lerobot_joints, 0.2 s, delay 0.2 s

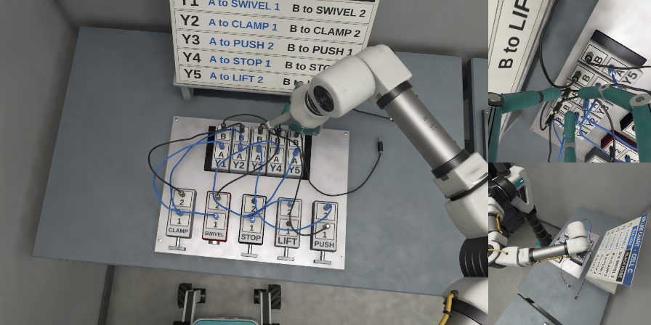R joints 87 44 -85 80 -88 77 41, 641 -148 166, 15 22 -96, -99 10 -13, 27, tips 0 -20 199, 17 9 200, -19 11 200. Torso joints 385. Base. Camera 310 -67 1083, 24 1 -97, 2 -100 -1
{"j1.pos": 87.4, "j2.pos": 43.6, "j3.pos": -85.4, "j4.pos": 80.0, "j5.pos": -88.2, "j6.pos": 76.9, "j7.pos": 40.7, "grip.pos": 16, "thumb_x.pos": 0.0, "thumb_y.pos": -19.5, "thumb_z.pos": 199.4, "index_x.pos": 16.7, "index_y.pos": 9.4, "index_z.pos": 199.6, "middle_x.pos": -18.6, "middle_y.pos": 11.2, "middle_z.pos": 199.9, "t1.pos": 385.2, "forward.pos": 0.0, "left.pos": 0.0, "turn_left.pos": 0.0}

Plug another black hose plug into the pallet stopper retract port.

{"j1.pos": 93.2, "j2.pos": 41.5, "j3.pos": -86.5, "j4.pos": 76.1, "j5.pos": -87.8, "j6.pos": 87.7, "j7.pos": 33.7, "grip.pos": 15, "thumb_x.pos": 0.0, "thumb_y.pos": -19.1, "thumb_z.pos": 199.7, "index_x.pos": 16.3, "index_y.pos": 9.3, "index_z.pos": 199.6, "middle_x.pos": -17.4, "middle_y.pos": 10.2, "middle_z.pos": 199.8, "t1.pos": 385.1, "forward.pos": 0.0, "left.pos": 0.0, "turn_left.pos": 0.0}
